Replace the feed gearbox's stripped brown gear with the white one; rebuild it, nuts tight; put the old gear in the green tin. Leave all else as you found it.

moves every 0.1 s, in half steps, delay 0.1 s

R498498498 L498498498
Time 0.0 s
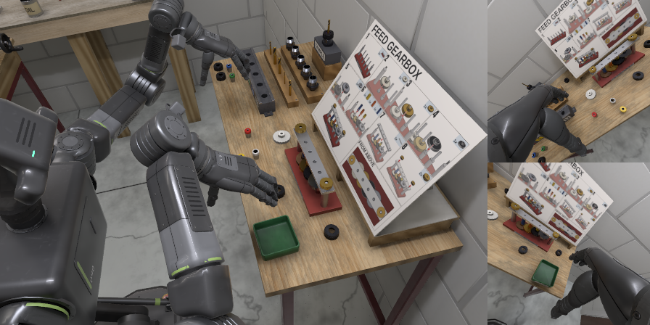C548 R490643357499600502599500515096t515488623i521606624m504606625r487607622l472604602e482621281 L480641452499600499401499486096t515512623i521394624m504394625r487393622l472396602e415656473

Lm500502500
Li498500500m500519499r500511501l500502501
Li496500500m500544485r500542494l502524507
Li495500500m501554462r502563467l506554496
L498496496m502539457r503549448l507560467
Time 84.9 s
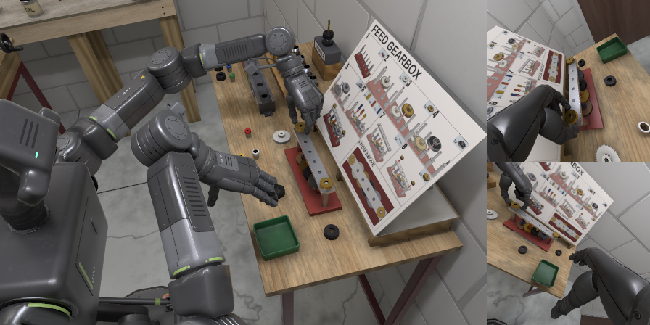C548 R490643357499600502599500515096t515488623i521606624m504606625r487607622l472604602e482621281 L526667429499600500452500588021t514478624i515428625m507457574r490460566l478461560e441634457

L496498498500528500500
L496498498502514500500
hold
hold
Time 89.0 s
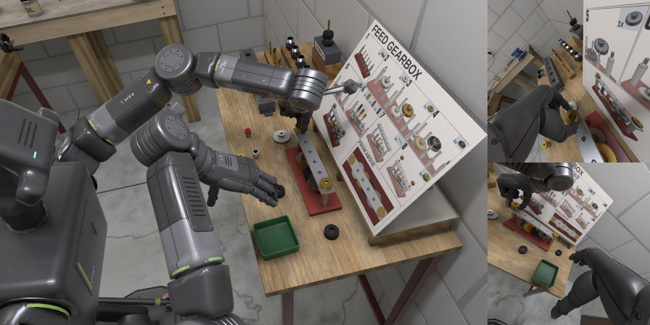C548 R490643357499600502599500515096t515488623i521606624m504606625r487607622l472604602e482621281 L528666432501600499514499401012t515472624i515434625m507455563r490457556l478458551e456618432

hold
L498494498
hold
hold
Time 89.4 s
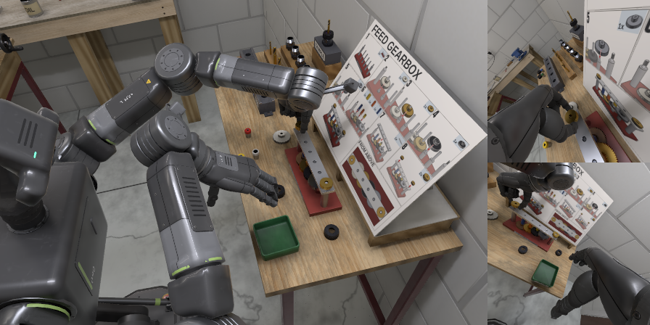C548 R490643357499600502599501515096t515488623i521606624m504606625r487607622l472604602e482621281 L528666432501600499514499401012t516472624i515434625m507455563r490457556l478458551e456618432

hold
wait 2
L498490498
L498486498
L498480498t500488497i502514496
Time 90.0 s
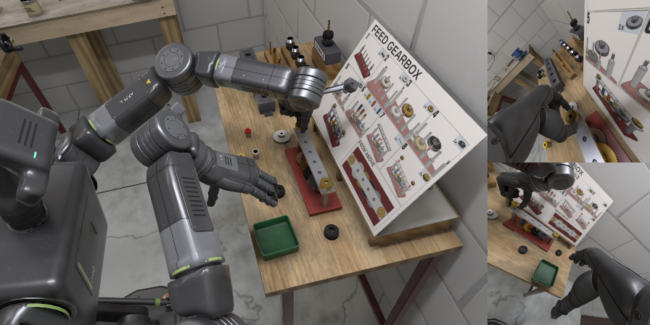C548 R490643357499600502599500515096t515488623i521606624m504606625r487607622l472604602e482621281 L528665432501600499514499401012t516472624i515434625m507455563r490457556l478458551e456617432

L496480498
L496484498
L498490498
L500492500
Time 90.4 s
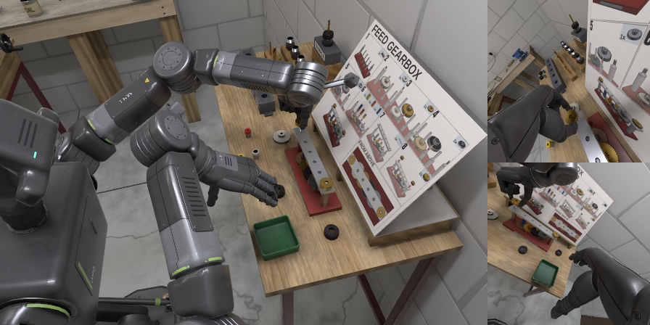C548 R490643357499600502599500515096t515488623i521606624m504606625r487607622l472604602e482621281 L528662432501600499514499401013t515472624i515434625m507455563r490457556l478458551e455616431

L500490500
L498484498502506500500
L496480498502514500500e490486505
L490482501500520500500e481482518
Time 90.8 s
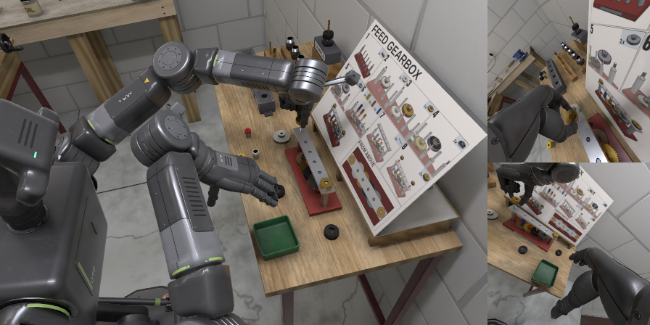C548 R490643357499600502599501515096t515488623i521606624m504606625r487607622l472604602e482621281 L529660432501600499512499401013t515472624i515434625m507455563r490457556l478458551e455616431

L482486505500524500500
L479494510500528500500
L477500512500530500500
L473504512498532500500
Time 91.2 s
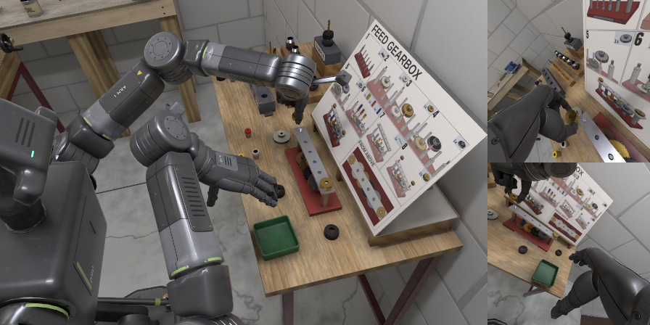C548 R490643357499600502599500515096t515488623i521606624m504606625r487607622l472604602e482620281 L526658433500600499495499400013t515472624i515434625m507455563r490457556l478458551e450612437

L471506512498534500500
L471506512500534500500
L471506510500534500500
L471506510500536500500e455504544
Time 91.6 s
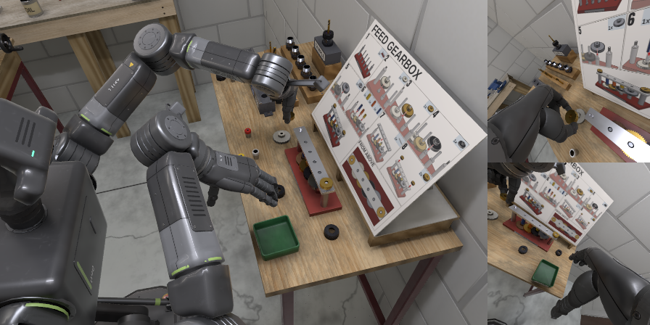C548 R490643357499600502599501515096t515488623i521606624m504606625r487607622l472604602e482620281 L521659435500600499474499404013t515472624i515435625m507455563r490457556l478458551e441613448

L471508510500536500500e455506544
L471508510500534500500e457514544
L473506512500534498500e455516542
L471512512500534500500e457522540
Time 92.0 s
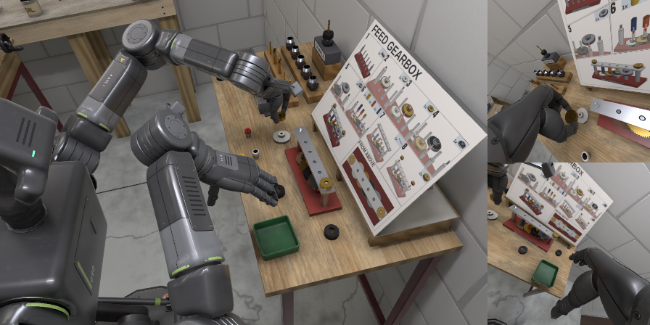C548 R490643357499600502599500515096t515488623i521606624m504606625r487607622l472604602e482620281 L516661437500600499449499414013t515472624i515435625m507455563r490457556l478458551e431614458

L475510510500534500500e457522538
L477514508500536500500e459524533
L477522508500536500500e460528531
L480522506498534500500
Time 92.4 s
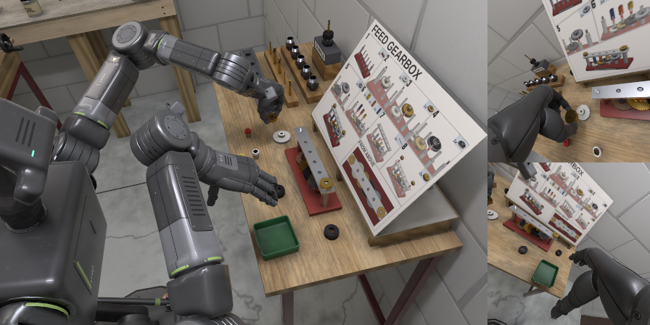C548 R490643357499600502599500515096t515488623i521606624m504606625r487607622l472604602e482621281 L509665439500600499427499432013t515472624i515435625m507455563r490457556l478458551e422619465

L482520503498534500500
L484526503500534500500
L490526503500534500500
L492526503500536500500
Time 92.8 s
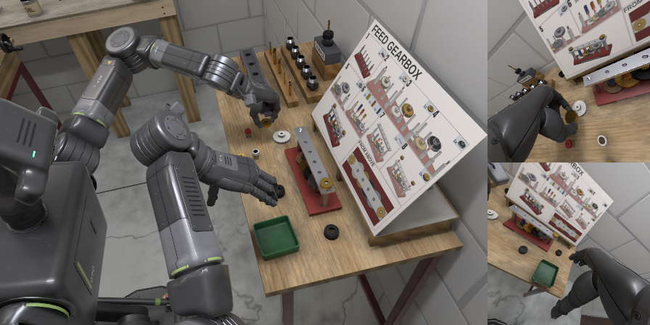C548 R490643357499600502599500515096t515488623i521606624m504606625r487607622l472604602e482621281 L506671440499600499412499453013t515472624i515435625m507455563r490457556l478458551e414625471

L492526501500534500500
L490528499500528498500
L492528499500520498500
L494528498500510500500
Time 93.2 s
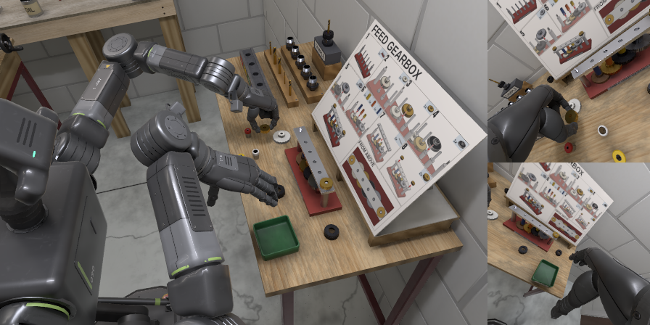C548 R490643357499600502599501515096t515488623i521606624m504606625r487607622l472604602e482621281 L504677440499600499403499476013t515472624i515435625m507455563r490457556l478458551e409631474

L496526498
L496522498
L498518498e500500500
L498518498
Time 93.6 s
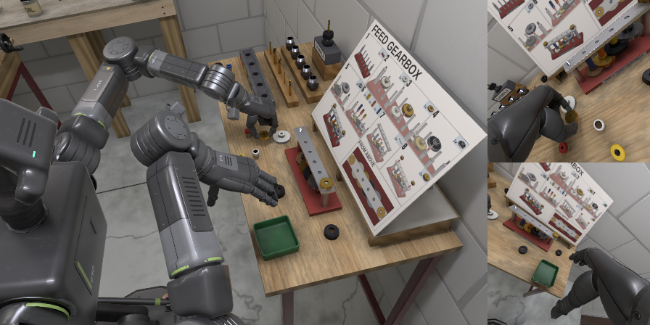C548 R490643357499600502599501515096t515488623i521606624m504606625r487607622l472604602e482621280 L503683440499600499402499480013t515472624i515435625m507455563r490457556l478458551e408634474

L498514498
L498510498
L500506498
L500504498
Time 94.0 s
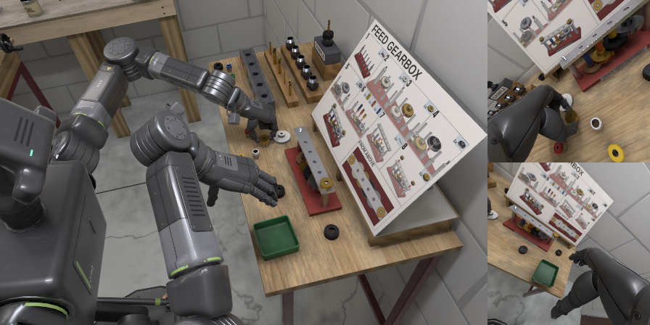C548 R490643357499600502599500515096t515488623i521606624m504606625r487607622l472604602e482620280 L503687440499600499402499480013t515472624i515435625m507455563r490457556l478458551e408634474

hold
L498498498
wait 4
L498498498
L498500498
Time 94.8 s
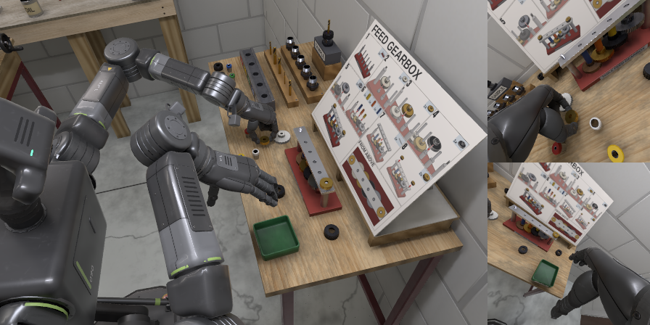C548 R490643357499600502599500515096t515488623i521606624m504606625r487607622l472604602e482620280 L503688440499600499402499480013t515472624i515435625m507455563r490457556l478458551e408634475

hold
L498500498
L498500498
L498500498
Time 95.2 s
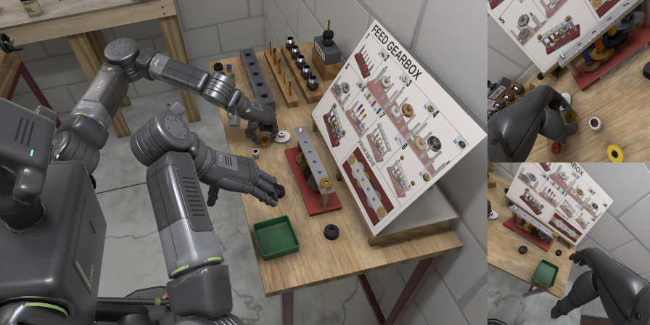C548 R490643357499600502599500515096t515488623i521606624m504606625r487607622l472604602e482620280 L503689440499600499402499480013t515472624i515435625m507455563r490457556l478458551e408634475

L500500496
L500500496
hold
L498500498
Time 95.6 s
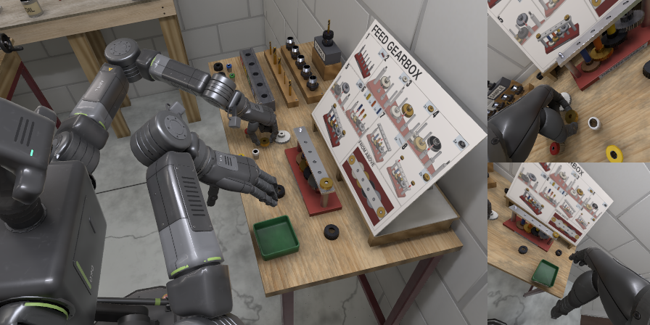C548 R490643357499600502599500515096t515488623i521606624m504606625r487607622l472604602e482620280 L503690440499600499402499480013t515472624i515435625m507455563r490457556l478458551e408634475

L498502498
L498502498
L498500498t502488497
L498500498
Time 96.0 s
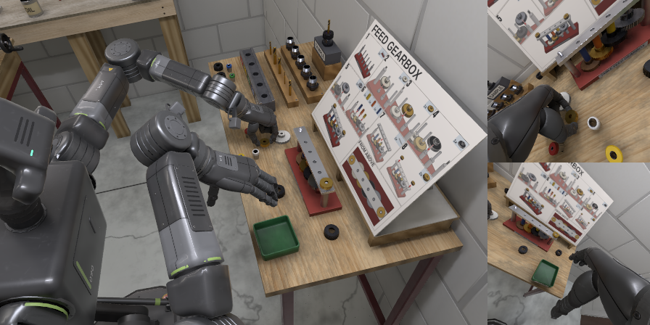C548 R490643357499600502599500515096t515488623i521606624m504606625r487607622l472604602e482620280 L503690440499600499402499480013t515472624i515435625m507455563r490457556l478458551e408635475

L500502498
hold
L498496498
hold
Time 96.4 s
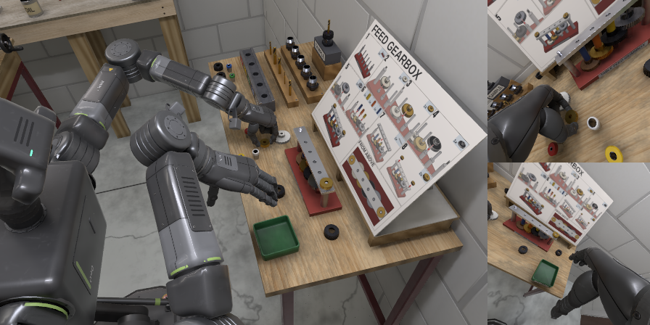C548 R490643357499600502599500515096t515488623i521606624m504606625r487607622l472604602e482620280 L503691440499600499402499480013t516473624i515435625m507455563r490457556l478458551e408635475

hold
hold
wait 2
Lt500489498i501511497
Lt500495499i500505499
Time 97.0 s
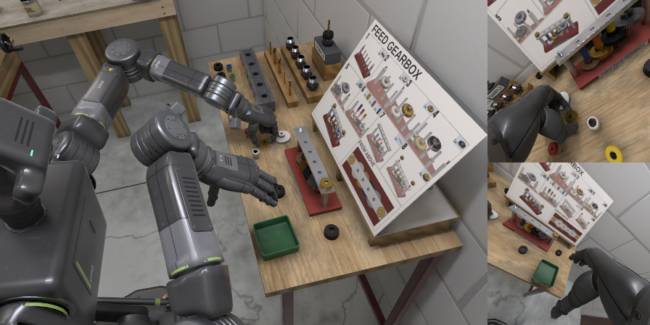C548 R490643357499600502599501515096t515488623i521606624m504606625r487607622l472604602e482620280 L503691440499600499402499480013t516473624i515435625m507455563r490457556l478458551e408635475

L498498498t500500499i500499500
Lt500501500
Lt500502500i500498500
Lt500502500i500498500
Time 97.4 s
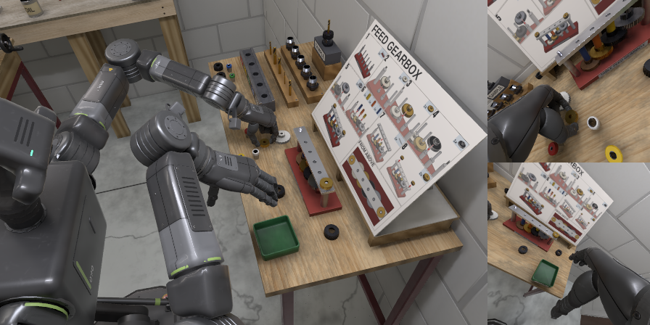C548 R490643357499600502599500515096t515488623i521606624m504606625r487607622l472604602e482620280 L503691440499600499402499480015t515474624i515433625m507455563r490457556l478458551e408635475

Lt500504500i500495500m500500501
Li500495500m500501505r500501502l500500503
Lm500500506r500502506l501502505
Lm500500506r500501504l501503504
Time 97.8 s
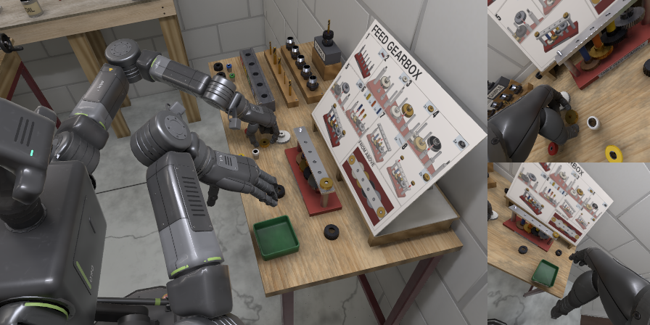C548 R490643357499600502599500515096t515488623i521606624m504606625r487607622l472604602e482620280 L503691440499600499402499480021t515478624i515429625m507456565r490457556l478458552e408635475

Lt500501500m499500506r500501506l501502504
Lr500501505l500501503
L498494498r500502503
L498488498m500500501r500500502l500500502
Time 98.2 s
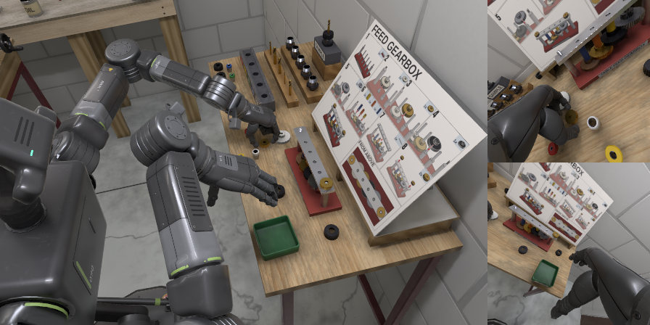C548 R490643357499600502599500515096t515488623i521606624m504606625r487607622l472604602e482620280 L503691440499600499402499480022t515479624i515427626m506456572r490459563l479461557e408635475

L498480498m500500501r500500501
L500468498
L500454500
L498446504
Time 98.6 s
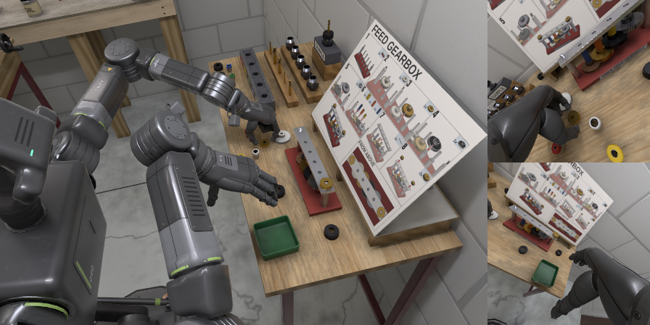C548 R490643357499600502599500515096t515488623i521606624m504606625r487607622l472604602e482620280 L503687440499600499402499480023t515479624i515427626m506456574r490460566l479461560e408634475

L499444510
L499446518
L498450526
L498452530
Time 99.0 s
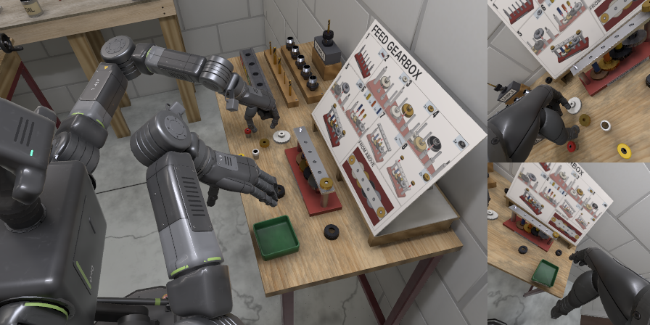C548 R490643357499600502599500515096t515488623i521606624m504606625r487607622l472604602e482620280 L503676443499600499402499480023t515479624i515427626m506456574r490460566l479461560e406632475

L501456532
L500466526
L499478516e496490498
L498488506
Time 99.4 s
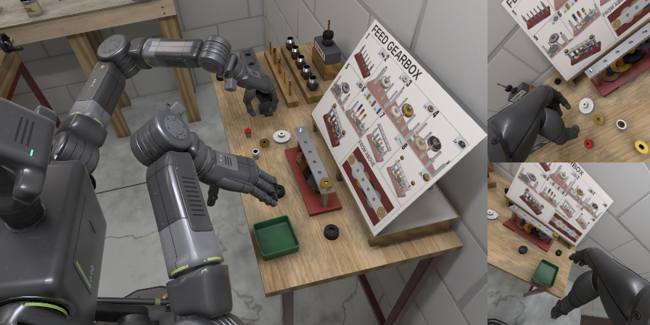C548 R490643357499600502599500515096t515488623i521606624m504606625r487607622l472604602e482620280 L503668450499600499402499480023t515479624i515427626m506456574r490460566l479461560e405631475

hold
hold
L498496498
Lt500502500i500498500
L500496496500502500500t500503500i500497500
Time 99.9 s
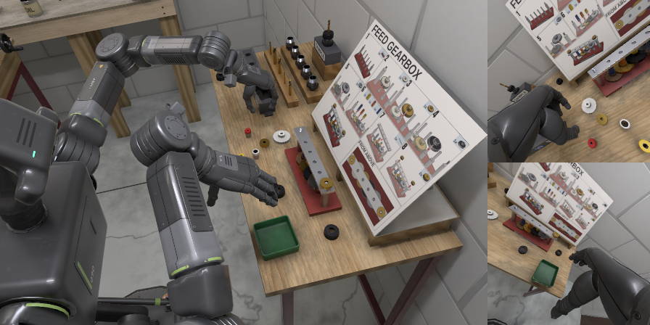C548 R490643357499600502599500515096t515488623i521606624m504606625r487607622l472604602e482621280 L503666451499600499402499480023t515479624i515427626m506456574r490460566l479461560e404630475

L501496492500504500500
L503494488500506500500
L505492486500510500500
L509490481500514500500
